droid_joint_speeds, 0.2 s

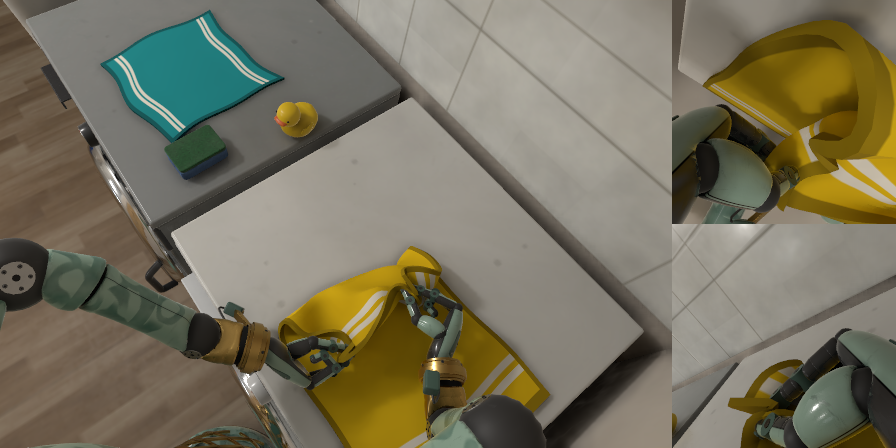R joints 115 48 -19 107 -58 83 85, 425 -323 62, 70 70 -14, 71 -71 -2, 0, tips 12 24 104, 16 34 102, 5 38 53. L joints 100 -12 49 95 -60 27 -127, 321 -228 63, 56 -83 -4, 74 48 46, 0, tips 14 -46 99, 13 -55 105, 5 -38 53. Torso joints 659. Camera 191 -200 710, 44 2 -90, 15 -99 6

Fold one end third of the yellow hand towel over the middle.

[-0.12, 0.05, 0.02, -0.07, -0.04, 0.01, 0.01, 1.00, 0.000, 0.000, 0.000, 0.000, 0.000, 0.000, 0.000, 0.000, 0.000, -0.12, -0.08, -0.03, -0.14, -0.17, -0.05, 0.04, 1.00, 0.000, 0.000, 0.000, 0.000, 0.000, 0.000, 0.000, 0.000, 0.000, 0.000]
